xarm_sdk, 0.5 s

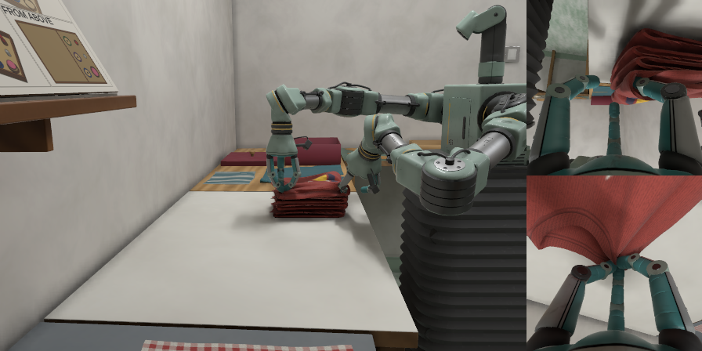R 606 65 89, 2 3 -100, -6 100 3, 0, tips 0 -3 145, 13 5 143, 2 7 146. L 403 48 90, 16 -69 -71, 77 53 -35, 49, tips 0 33 146, 28 -16 147, -28 -16 147. Base. Camera 591 1302 368, 5 -98 -20, -100 -5 -2
right.set_servo_cartesian([606.3, 65.2, 88.7, 178.4, 1.2, -176.6])
right.set_gripper_position(2)
right.move_thumb(0.0, -3.2, 144.7)
right.move_index(13.5, 4.7, 142.7)
right.move_middle(1.5, 7.0, 145.7)
left.set_servo_cartesian([403.0, 48.4, 90.3, -153.7, 37.9, 141.5])
left.set_gripper_position(294)
left.move_thumb(0.0, 33.0, 146.2)
left.move_index(28.0, -16.4, 146.6)
left.move_middle(-28.1, -16.1, 146.7)
base.move(0.0, 0.0, 0.0)

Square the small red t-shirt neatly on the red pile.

right.set_servo_cartesian([612.3, 64.2, 93.6, 178.3, 1.6, -177.1])
right.set_gripper_position(110)
right.move_thumb(0.0, 15.8, 132.0)
right.move_index(-7.2, -4.5, 129.5)
right.move_middle(23.3, -13.2, 123.3)
left.set_servo_cartesian([403.3, 48.7, 89.0, -153.6, 37.7, 141.7])
left.set_gripper_position(303)
left.move_thumb(0.0, 34.7, 146.7)
left.move_index(28.3, -16.5, 146.7)
left.move_middle(-28.4, -16.3, 146.8)
base.move(-0.1, 0.0, 0.0)
